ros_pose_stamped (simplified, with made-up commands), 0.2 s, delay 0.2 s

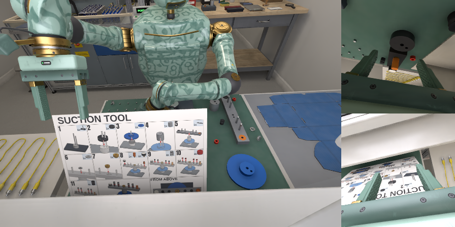R 723 -246 335, 50 -2 -87, -1 -100 2, 75. L 533 -154 70, 0 -59 -80, 100 1 0, 84. Base. Camera 986 -5 577, -72 -2 -70, 2 100 -5
right_pose: {position: {x: 0.7226, y: -0.2458, z: 0.3345}, orientation: {x: 0.966, y: 0.000, z: 0.257, w: 0.009}}
right_gripper: {position: 0.0750}
left_pose: {position: {x: 0.5331, y: -0.1541, z: 0.0696}, orientation: {x: 0.668, y: 0.675, z: -0.221, w: 0.221}}
left_gripper: {position: 0.0840}
base: {forward: 0.0000, left: 0.0000, turn_left: 0.000}

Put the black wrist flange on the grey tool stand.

right_pose: {position: {x: 0.7224, y: -0.2457, z: 0.3347}, orientation: {x: 0.966, y: 0.000, z: 0.257, w: 0.009}}
left_pose: {position: {x: 0.5357, y: -0.1537, z: 0.0522}, orientation: {x: 0.668, y: 0.675, z: -0.221, w: 0.221}}
left_gripper: {position: 0.0759}
base: {forward: 0.0001, left: 0.0003, turn_left: 0.000}
